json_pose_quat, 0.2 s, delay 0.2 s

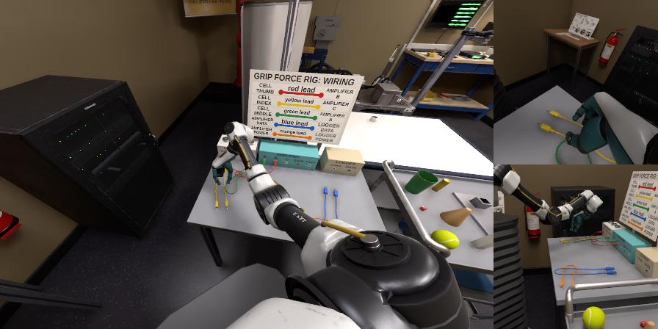R 511 -184 81, -38 14 -92, 35 94 -1, 13, tips 15 27 124, 15 66 126, 6 44 74, -10 40 66, -22 39 60. Base. Camera 70 -44 650, 60 -35 -71, -50 -87 1
{"arm": {"position": [0.511, -0.184, 0.081], "rotation": [0.203, -0.176, -0.963, -0.033], "gripper": 0.013, "thumb": [0.015, 0.027, 0.124], "index": [0.015, 0.066, 0.126], "middle": [0.006, 0.044, 0.074], "ring": [-0.010, 0.040, 0.066], "little": [-0.022, 0.039, 0.060]}, "base": [0.000, 0.000, 0.000]}

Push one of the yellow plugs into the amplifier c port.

{"arm": {"position": [0.514, -0.142, 0.063], "rotation": [0.238, -0.170, -0.956, -0.040], "middle": [0.006, 0.043, 0.074]}}
